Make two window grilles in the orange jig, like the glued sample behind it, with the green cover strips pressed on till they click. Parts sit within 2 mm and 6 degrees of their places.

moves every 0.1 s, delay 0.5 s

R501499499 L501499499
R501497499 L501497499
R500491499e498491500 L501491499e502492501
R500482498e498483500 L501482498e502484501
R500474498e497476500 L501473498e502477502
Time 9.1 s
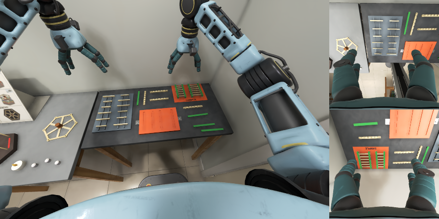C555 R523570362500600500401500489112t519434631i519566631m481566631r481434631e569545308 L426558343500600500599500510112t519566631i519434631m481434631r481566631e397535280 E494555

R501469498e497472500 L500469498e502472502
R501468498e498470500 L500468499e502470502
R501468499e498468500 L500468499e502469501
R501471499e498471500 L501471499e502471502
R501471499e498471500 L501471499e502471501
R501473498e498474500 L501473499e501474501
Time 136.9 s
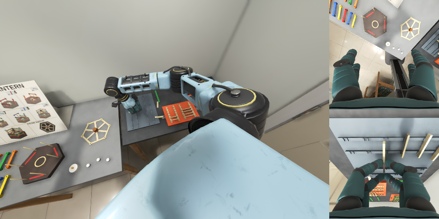C557 R461635343529595509472500596000t519492631i519508631m481506630r481494630e521572337 L370557269500600500569500573112t519566631i519434631m481434631r481566631e390534201 E453557

R583500514497500498500
R583499513496500498500
R583499513
R581500513497500498500
R576503512497500498500
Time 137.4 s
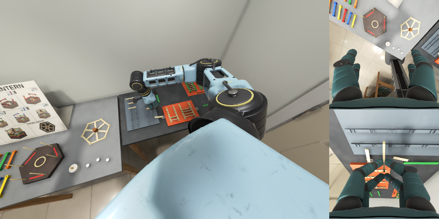C557 R490633348530595505472503596000t519492631i519508631m481506630r481494630e548566341 L370557269500600500569500573112t519566631i519434631m481434631r481566631e389534201 E453557

R565509510
R549516507
R532519504
R516516502
R507510500500500500500
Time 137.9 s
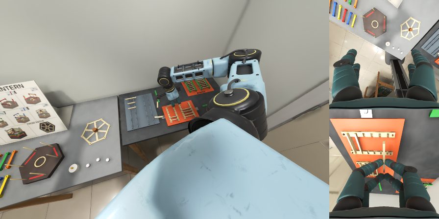C557 R522633354531595502472508596000t519492631i519508631m481506630r481494630e573554335 L370557269500600500569500573112t519566631i519434631m481434631r481566631e389534201 E453557

R502505499
hold
hold
R500500499
hold
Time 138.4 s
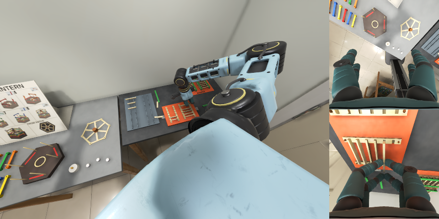C557 R540639357533595499472510596000t519492631i519508631m481506630r481494630e581547330 L370557269500600500569500573112t519566631i519434631m481434631r481566631e389534202 E453557

hold
hold
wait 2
R500499498
hold
hold
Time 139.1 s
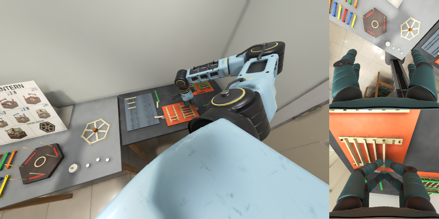C557 R541640357533595499472510596000t519492631i519508631m481506630r481494630e581547330 L370557269500600500569500573112t519566631i519434631m481434631r481566631e389534202 E453557

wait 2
R501501499
R501503499
R501504499
R501505499
R501504499
R500503499
R500503499
hold
R500502499
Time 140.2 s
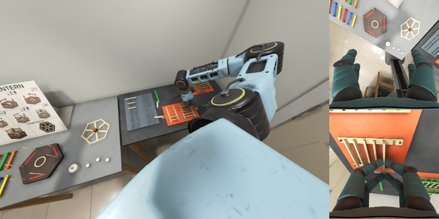C557 R541641357533595499472510596000t519492631i519508631m481506630r481494630e581547330 L370557269500600500569500573112t519566631i519434631m481434631r481566631e389534202 E453557

hold
hold
hold
Rt500504499i500494498m500497499r500503499
Rt500501500i500498500m500499500r500501500
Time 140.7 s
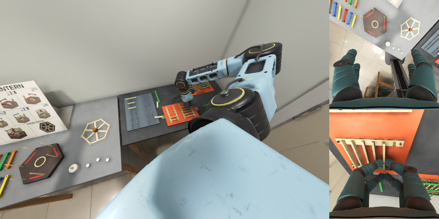C557 R541643357533595499472510596000t519492631i519508631m481506630r481494630e581548330 L370557269500600500569500573112t519566631i519434631m481434631r481566631e389534202 E453557

Rt500499500i500501500m500501500r500499500
Rt500498500i500503500m500502500r500498500
hold
hold
R500498499
R500490499
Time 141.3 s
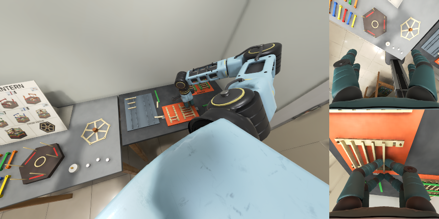C557 R541643357533595499472510596001t519491632i519508631m481507630r481493630e580548330 L370557269500600500569500573112t519566631i519434631m481434631r481566631e389534202 E453557

R496479499
R482470498m500501500r500499500
R465467497501500500500t500499500m500502501r500498501
R444473497502500500500
R429483496502500500500
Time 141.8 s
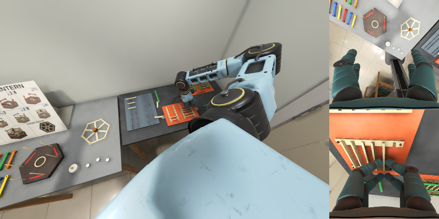C557 R541643357533595499472510596004t519490631i519510631m481508630r481491630e580548330 L370557269500600500569500573112t519566631i519434631m481434631r481566631e389534202 E453557

R419490496503500501500m500501500r500499500e447535526
R415495495503500501500
R414496495503500501500m500501500
R413497494503500501500
R413498493503500501500
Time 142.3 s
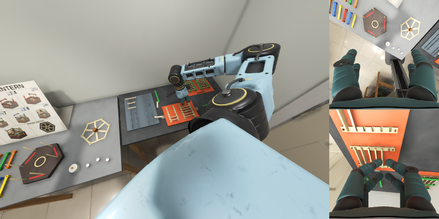C557 R530633357532595501472509596006t519489631i519511631m481510631r481490631e579549332 L370557269500600500569500573112t519566631i519434631m481434631r481566631e389534202 E453557

R412499492504500501500
R412500492504500502500
R414502492504500502500
R419506493
R428511494503499502500
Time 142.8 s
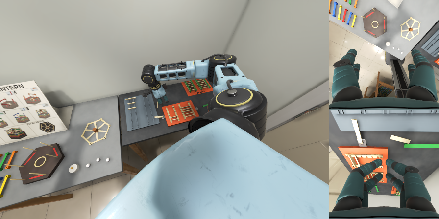C557 R497631355532595503473506596006t519489631i519511631m481511631r481489631e556562340 L370557269500600500569500573112t519566631i519434631m481434631r481566631e389534201 E453557

R448517496
R468520498
R485516499502500501500
hold
hold
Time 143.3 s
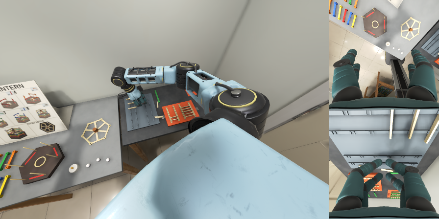C557 R464632353531595506473503596006t519489631i519511631m481511631r481489631e525570339 L370557269500600500569500573112t519566631i519434631m481434631r481566631e390534201 E453557

hold
hold
hold
hold
R502500500
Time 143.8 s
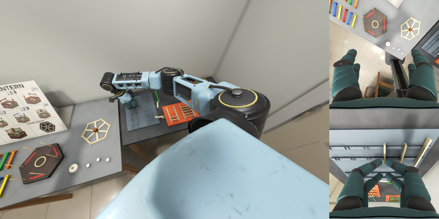C557 R452638353531595508473501596006t519489631i519511631m481511631r481489631e509571333 L370557268500600500569500573112t519566631i519434631m481434631r481566631e390534201 E453557

hold
R502500501
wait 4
R501504499t500497500i500503500m500503500r500497500
R501509499
R501512499
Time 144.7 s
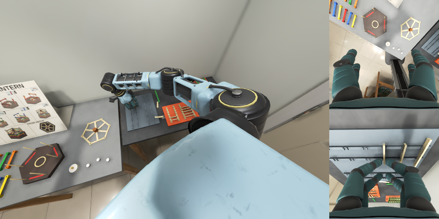C557 R453638353530595508473500596006t519489631i519511631m481511631r481489631e509572333 L370557268500600500569500573112t519566631i519434631m481434631r481566631e390534201 E453557

R501510499
Ri500501500
R502503499
hold
hold
R501499500
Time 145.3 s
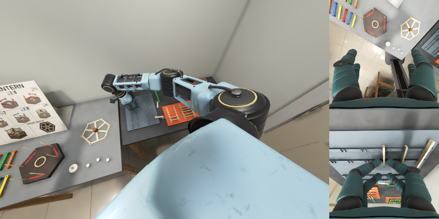C557 R452641353530595508473500596011t519486631i519513631m481514631r481487631e509572332 L370557268500600500569500573112t519566631i519434631m481434631r481566631e390534201 E453557

hold
Rt500506500i500495500m500495500r500505500
R501500499
Rt500506500i500495500m500495500r500505500
Rt500506500i500494500m500495500r500505500
Rt500503500i500494500m500495500r500505500
R501498499t500503498i500496498m500497499r500502499
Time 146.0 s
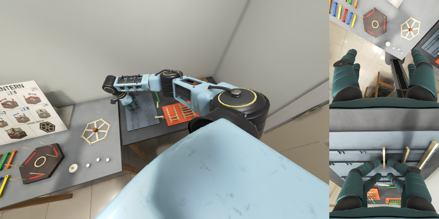C557 R453642353530595508473500596012t519486631i519514631m481514631r481486631e509573332 L370557268500600500569500573112t519566631i519434631m481434631r481566631e390534201 E453557

R501495499t500505497i500492496m500495497r500505497
R502489499e501493504
R505483499t500506498i500491496m500494497r500506497
R516479497r500506498
R529479495499499500500
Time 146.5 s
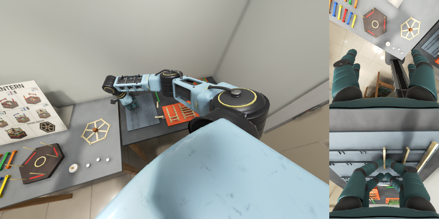C557 R453642353530595509473500596001t519492632i519509632m481507631r481493631e509573332 L370557269500600500569500573112t519566631i519434631m481434631r481566631e390534201 E453557

R546483493498500500500
R559489491497500499500
R568494489496500499500
R573497487496500498500
R577498486496500498500
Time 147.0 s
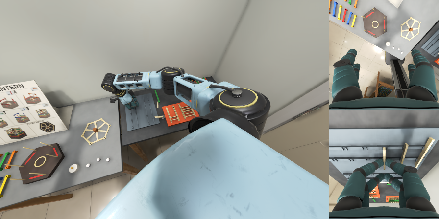C557 R454638353530595509473500596000t519493631i519509631m481506630r481494630e511571334 L370557268500600500569500573112t519566631i519434631m481434631r481566631e390534201 E453557

R579499485496501498500
R580500485495501498500e570478497
R580500485495501498500
R575503486
R568506488496500498500
